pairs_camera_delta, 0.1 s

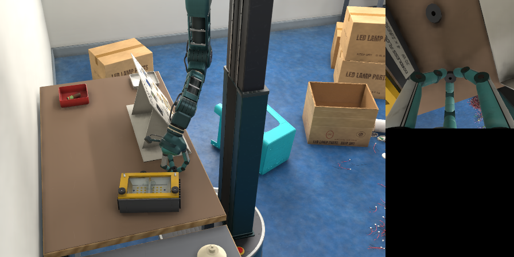R -71 147 1651, 0 81 58, 66 -44 61, 19, tips 0 -16 152, 15 9 152, -17 10 152. Base. Camera 1117, 0 -81 -58

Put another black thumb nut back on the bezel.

position x=-31 y=-18 z=-38 rotation rx=+0.0 ry=+1.0 rz=+0.8 grip=-15 thumb thumb_x=+0 thumb_y=+13 thumb_z=-6 index index_x=-17 index_y=-10 index_z=-9 middle middle_x=+15 middle_y=-9 middle_z=-8 | base forward=+0 left=+0 turn_left=+0.0
